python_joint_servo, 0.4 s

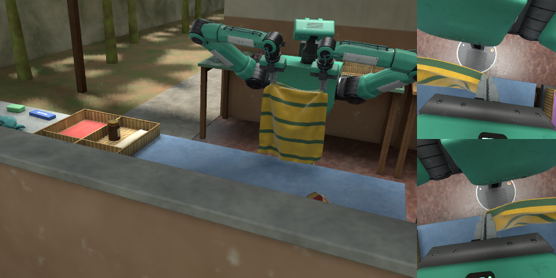R joints 137 36 -99 121 157 -92 81, 291 -102 390, -42 -1 -91, 0 100 -1, 3. L joints 129 38 -90 122 154 -96 87, 291 124 387, -43 -1 -90, 0 100 -1, 3. Torso joints 556. Base. Camera 2072 325 903, -84 -35 -41, -40 92 2
right.servo_j([2.389, 0.637, -1.728, 2.116, 2.731, -1.612, 1.421])
right.gripper.move(0.003)
left.servo_j([2.250, 0.668, -1.577, 2.124, 2.684, -1.671, 1.512])
left.gripper.move(0.003)
torso.move(0.556)
base.move(0.000, 0.000, 0.000)

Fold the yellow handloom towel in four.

right.servo_j([2.390, 0.635, -1.727, 2.113, 2.730, -1.609, 1.421])
left.servo_j([2.250, 0.672, -1.577, 2.125, 2.682, -1.674, 1.509])
base.move(-0.026, -0.092, -0.004)
